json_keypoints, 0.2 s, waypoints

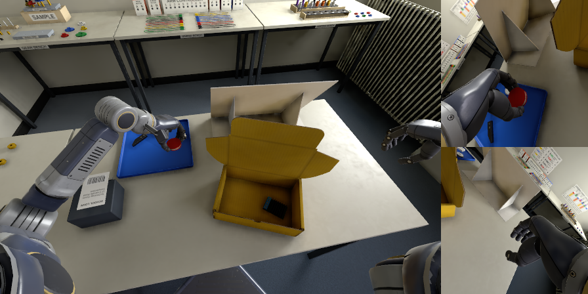R 410 -477 1051, 8 4 -100, 90 42 9, 32, tips 15 23 124, 21 70 125, 4 70 125, -12 71 122, -27 73 109. L 518 162 964, 0 0 -100, -83 56 0, 40, tips 15 -18 124, 24 -73 125, 6 -72 125, -10 -40 59, -21 -41 53. Base. Head 0 52. Camera 109 -1 1460, 62 0 -79, 0 -100 0
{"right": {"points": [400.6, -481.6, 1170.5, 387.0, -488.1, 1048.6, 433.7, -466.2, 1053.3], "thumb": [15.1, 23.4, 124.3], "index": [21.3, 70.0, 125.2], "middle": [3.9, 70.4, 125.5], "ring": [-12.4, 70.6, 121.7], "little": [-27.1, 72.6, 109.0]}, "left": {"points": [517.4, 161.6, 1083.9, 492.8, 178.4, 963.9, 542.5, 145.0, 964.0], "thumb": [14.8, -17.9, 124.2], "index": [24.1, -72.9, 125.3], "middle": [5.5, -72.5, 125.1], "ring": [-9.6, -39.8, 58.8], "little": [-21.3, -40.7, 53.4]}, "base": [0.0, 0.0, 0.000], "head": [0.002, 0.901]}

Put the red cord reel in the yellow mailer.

{"right": {"points": [399.9, -481.9, 1170.8, 386.5, -488.3, 1049.0, 432.8, -466.7, 1053.6], "thumb": [15.0, 23.5, 124.3], "middle": [3.9, 69.5, 124.6], "ring": [-12.4, 69.8, 121.7], "little": [-27.1, 71.9, 109.0]}, "left": {"points": [474.6, 144.9, 1090.4, 456.0, 157.7, 970.4, 493.7, 132.3, 970.4], "thumb": [16.8, -40.8, 119.2], "index": [22.0, -61.0, 122.3], "middle": [5.4, -61.1, 121.9], "ring": [-9.6, -40.9, 56.6], "little": [-20.9, -40.5, 52.0]}, "base": [0.0, 0.1, 0.000], "head": [0.004, 0.898]}
